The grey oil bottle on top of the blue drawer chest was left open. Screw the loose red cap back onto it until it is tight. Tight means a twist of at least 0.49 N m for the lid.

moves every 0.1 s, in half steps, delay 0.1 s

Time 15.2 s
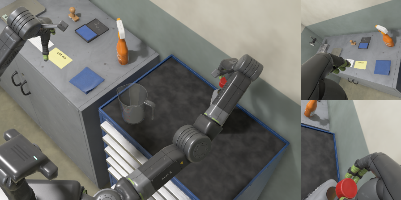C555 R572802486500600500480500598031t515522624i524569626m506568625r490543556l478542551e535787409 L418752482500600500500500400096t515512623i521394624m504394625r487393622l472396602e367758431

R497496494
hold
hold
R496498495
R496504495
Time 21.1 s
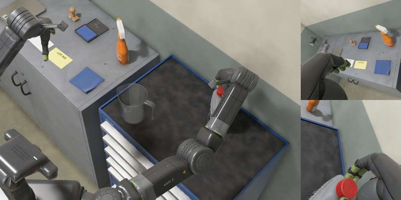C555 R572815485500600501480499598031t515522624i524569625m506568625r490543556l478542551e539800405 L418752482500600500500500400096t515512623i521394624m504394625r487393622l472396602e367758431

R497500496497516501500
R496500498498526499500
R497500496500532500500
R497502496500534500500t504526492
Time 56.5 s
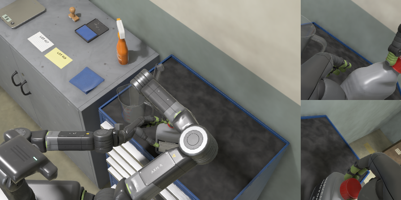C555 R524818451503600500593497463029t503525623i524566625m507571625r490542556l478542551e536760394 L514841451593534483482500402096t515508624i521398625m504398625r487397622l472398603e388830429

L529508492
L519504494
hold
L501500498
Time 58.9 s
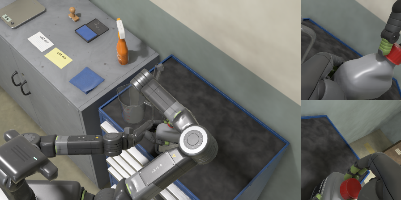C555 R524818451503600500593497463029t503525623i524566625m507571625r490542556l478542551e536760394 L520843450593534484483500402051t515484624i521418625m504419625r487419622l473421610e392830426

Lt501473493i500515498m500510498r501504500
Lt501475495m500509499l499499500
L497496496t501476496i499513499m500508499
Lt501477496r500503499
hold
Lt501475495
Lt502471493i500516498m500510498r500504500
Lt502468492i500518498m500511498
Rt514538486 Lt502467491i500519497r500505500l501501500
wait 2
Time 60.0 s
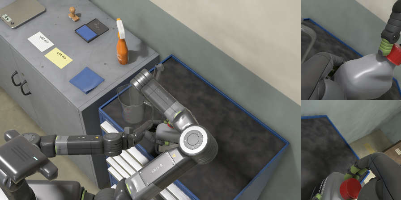C555 R524818451503600500593497463029t504525623i524566625m507571625r490542556l478542551e536760394 L520843450593534484483500401051t515484624i521418626m504418626r487419622l472420610e392830426

R499498497500504500500 Lt503461488i499522496m501513497r501506499
R499498497500508500500 Lt503460487i499523496m501514497l500501500
R497498496500512500500
R496498498500514500500 Lr500506499
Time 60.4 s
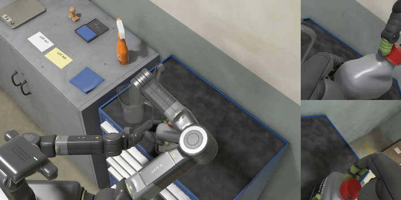C555 R524818451502600499592498460029t503525623i524566625m507571625r490542556l478542551e536760394 L520843449593534484483500402051t515484624i521418625m504418626r488419622l473421609e392830426

R496498498500514500500 Lt504460487
R498496499500514500500
R497496496500514500500
R497496496500514500500
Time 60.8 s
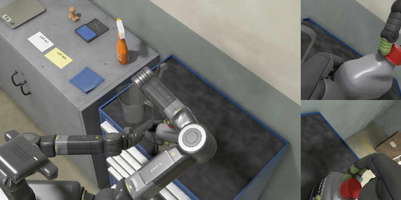C555 R524818451502600499588497452028t501525622i525565625m508571625r490542556l478542551e535760395 L520843449593534483482500402051t515484624i521418625m504418626r487418622l473421609e392830426

R497496496500514500500t518538486
R496496498500514500500
Re496496503
hold
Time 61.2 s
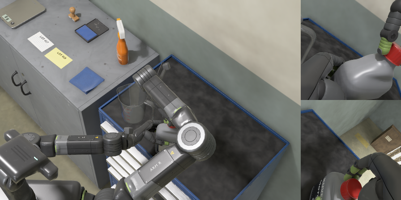C555 R524818451503600499584497446028t501525622i525565625m508571625r490542556l478542551e535760396 L520843449593534483482500402051t515484624i521418625m504418626r487418622l473420609e392830426

hold
Rt520538486
hold
R497496496502504501500
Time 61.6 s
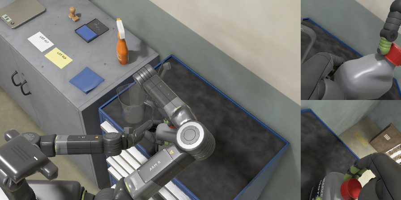C555 R524818451502600499584497445028t501525622i525565625m508571625r490542556l478542551e534759396 L520843449593534483482500402051t515484624i521418625m504418626r487418622l473420609e392830426

R499496497502508501500
R499496497500512500500
R496496498500514500500e495494506
R496498498500514500500t521538486
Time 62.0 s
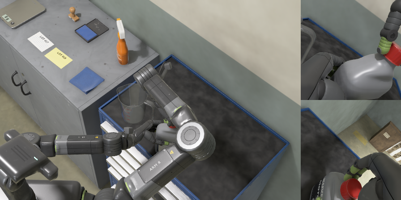C555 R524818451502600499581498442028t501525622i525565625m508571625r490542556l478542551e534759397 L520843449593534483482500402051t515484624i521418625m504418626r487418622l473420609e392830426

R497498496500514500500
R497498496500514500500
R497498496500514500500t522538485m497479491e494496503
R498496499500516500500
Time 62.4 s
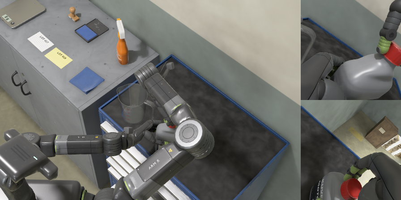C555 R524818450502600499577497436028t501525622i525565625m508571625r490542556l478542551e533758398 L520843449593534483482500402051t514484624i521418625m504418626r487418622l473420609e392830426

R498496499500516500500
R496496498500516500500 Lt506460487
R497496496500514500500t523538485e496496503
R497496496500512500500
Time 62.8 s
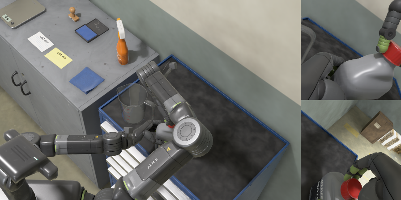C555 R524818451502600498572497430027t501525622i525565625m506571625r490542556l478542551e532758399 L520843449592534482481500402051t514484624i521418625m504418626r487418622l473420609e392830426

hold
Rt524538484
hold
hold
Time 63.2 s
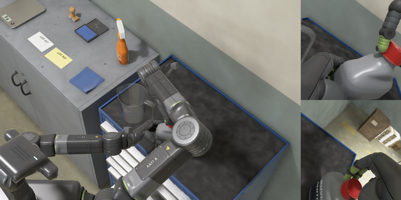C555 R524818450502600498570497429027t501525622i525565625m506571625r490542556l478542551e532757399 L520843449592534482481500402051t514484624i521418626m504418626r487418622l473420609e392830426

Rt525538484i496482493 Lt503479496i500512499m500508499r500503500l500501500
Lt500499500i500501500m500501500r500501500l499500500
Lt500501500i500499500m500499500r500499500l500499500
Lt500501500i500498500m500499500r500499500l500498500
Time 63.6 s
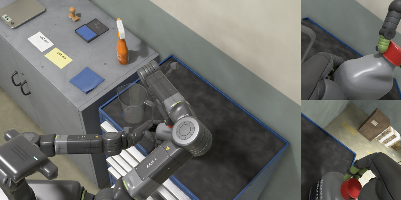C555 R524818450502600498570497429029t505524623i525566625m506571625r490542556l478542551e532757399 L520843450592534483481500402055t514486624i521417626m504417626r487416622l472418609e392830426

Lt501501500i500498500m500498500r500499500
Lt501501500i500498500m500498500r500499500l501500500
Rt515539484i496478492m500481492 Lt501509500i500492500m500492499r500493499l500492499
Lt501515499i500485499m500487498r500488499l500488497
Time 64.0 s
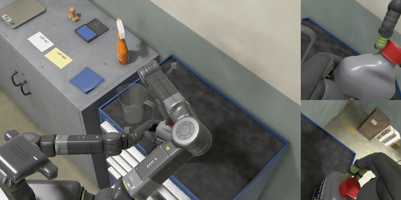C555 R524818450502600498569497428030t511524624i524568625m505570624r490542556l478542551e532757399 L520843450593534483482500402063t514490624i521412626m504413626r487412622l473414609e392830426

Rt512539484m500481493 Lt501519499i499483499m500484499r500481499l499484495
Rt509539484m500482493 Lt500515500i500482496m500486500r500487500l500489495
R499500497500502500500 Lt500507500i500488496m500493500l500494497
Rt507539484 Lm500499500r500501500
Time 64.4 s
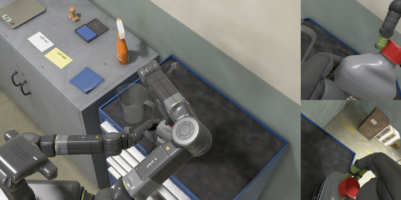C555 R524818450502600498569497428030t512524624i524568626m506569624r490542556l478542551e532757399 L519843450593534484483500402096t515509623i521389622m504395625r487394621l472399604e392830426

Li500499499m500502500r500503500
Rt506539484i496478492 Li500500499
Li500501500
Li500501500
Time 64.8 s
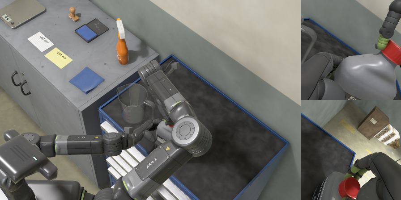C555 R524818450502600498569498427030t510524624i523568626m506570625r490542556l478542551e532757399 L519843450593534484483500401096t515509624i521391623m504397625r487397621l472398603e392830426

Rt507538485 Li500501500
hold
Rt506538485i498478493 L497496496
L493494496i500499499
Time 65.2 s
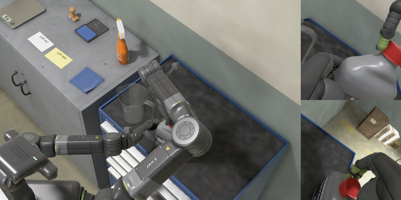C555 R524818450502600498568497427030t509524623i523568626m506570625r490542556l478542551e532757399 L519843450593534484483500401096t515509624i521395624m504397625r487397621l472398603e392830426

L482492500
L470488502i501497499
Rt508538485i497480493 L454482506
L444476505i501498499e450490523
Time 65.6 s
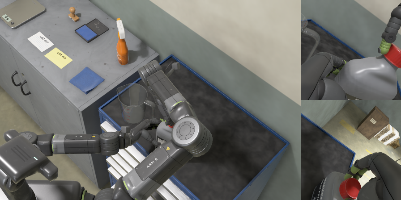C555 R524818450502600498568497427029t506524623i524567626m506570625r490542556l478542551e532757399 L515841450593534484483500401096t515509624i521395624m504397625r487397621l472398603e387830428

L432472505i500501500e441484528
L425470506i500502501e432482528
Rt508537485 L416464506i500501500e422484525
L411460503i500499500e416478524
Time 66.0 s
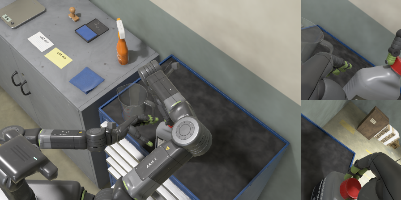C555 R524818450502600498568497427029t505525623i524567625m506571625r490542556l478542551e532757399 L501836451593534484483500401096t515509624i521398625m504397625r487397621l472398603e374828433

L403456499e410472521
L400454498e409470516
L403452497e409468511
L409452498e413464507
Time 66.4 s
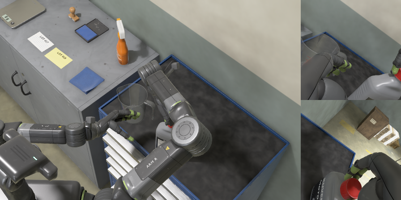C555 R524818450502600498568497427029t503525622i524566625m506571625r490542556l478542551e532757399 L483828452593534484483500401096t515509624i521398625m504397625r487397621l472398603e356823436

L419456496e427464503
L429460494e433466499
L443468493
L458476494
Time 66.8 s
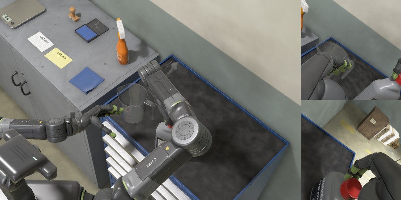C555 R524818450502600498568497427029t503525622i524566625m506571625r490542556l478542551e532757399 L469821451593534484483500401096t515509624i521398625m504397625r487397621l472398603e343817436

L473484495
hold
hold
hold
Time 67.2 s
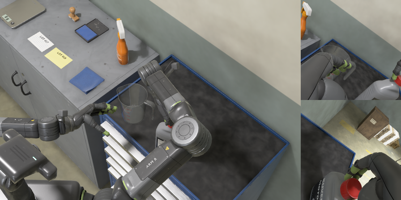C555 R524818450502600498568497427029t503525622i524566625m506571625r490542556l478542551e532757399 L466819451593534484483500401096t515509624i521398625m504397625r487397621l472398603e339815436

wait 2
R496494498
R496490498
R496484498e495488497
R496478498e491482495
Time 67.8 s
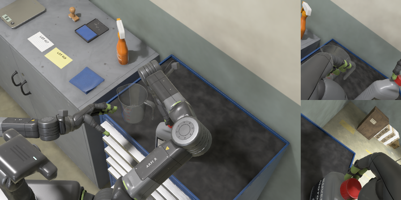C555 R524818450502600498568497427029t503525622i524566625m506571625r490542556l478542551e532757399 L466819451593534484483500402096t515509624i521398625m504397625r487397621l472398603e339815436

R497470496e490480493
R497468496e492482494
R499470497500498500500e491484495
R500474500500496500500e493486496
